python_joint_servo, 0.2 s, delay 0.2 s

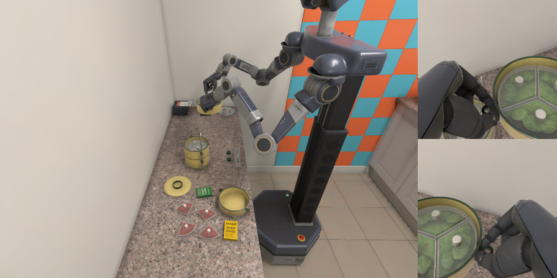R joints 62 52 -64 104 58 -73 36, 524 -196 318, 2 47 -88, 100 -3 1, 0, tips 16 36 124, 16 55 125, 7 45 63, -10 42 56, -22 42 51. L joints 12 45 -47 99 27 -82 55, 527 -36 317, -2 -47 -88, -100 3 0, 0, tips 16 -37 124, 17 -57 125, 6 -45 63, -10 -43 56, -22 -42 51. Torso joints 710. Base. Camera 474 1012 872, 4 -81 -58, -100 -3 -3
right.servo_j([1.077, 0.906, -1.123, 1.821, 1.020, -1.277, 0.627])
right.gripper.move(0.000)
right.move_thumb(0.016, 0.036, 0.124)
right.move_index(0.016, 0.055, 0.125)
right.move_middle(0.007, 0.045, 0.063)
right.move_ring(-0.010, 0.042, 0.056)
right.move_little(-0.022, 0.042, 0.051)
left.servo_j([0.211, 0.778, -0.812, 1.724, 0.473, -1.435, 0.958])
left.gripper.move(0.000)
left.move_thumb(0.016, -0.037, 0.124)
left.move_index(0.017, -0.057, 0.125)
left.move_middle(0.006, -0.045, 0.063)
left.move_ring(-0.010, -0.043, 0.056)
left.move_little(-0.022, -0.042, 0.051)
torso.move(0.710)
base.move(0.000, 0.000, 0.000)

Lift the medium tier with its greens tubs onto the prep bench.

right.servo_j([1.328, 0.823, -1.152, 1.995, 0.964, -1.361, 0.688])
right.move_thumb(0.017, 0.051, 0.119)
right.move_index(0.019, 0.040, 0.119)
right.move_ring(-0.010, 0.043, 0.056)
right.move_little(-0.021, 0.042, 0.051)
left.servo_j([0.105, 0.832, -0.815, 1.632, 0.569, -1.368, 0.877])
left.move_thumb(0.016, -0.052, 0.119)
left.move_index(0.018, -0.042, 0.119)
